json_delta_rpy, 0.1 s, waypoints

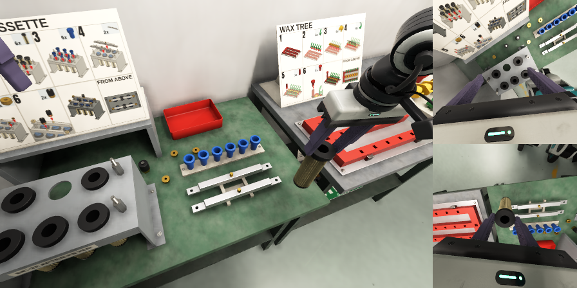R 453 -230 239, 18 2 -98, -14 99 0, 57. L 400 389 428, 0 0 -100, 0 -100 0, 128. Base. Head 3 49. Camera 148 4 592, 65 4 -76, 5 -100 0

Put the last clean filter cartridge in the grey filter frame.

{"right": {"position": {"x": -0.1, "y": 0.4, "z": -0.6}, "rotation": {"roll": 0.2, "pitch": -0.3, "yaw": 0.0}, "grip": 0.37}, "left": {"position": {"x": -0.7, "y": 0.6, "z": 1.0}}, "base": {"forward": 0.0, "left": 0.0, "turn_left": 2.5}, "head": {"pan": 0.2, "tilt": 0.1}}
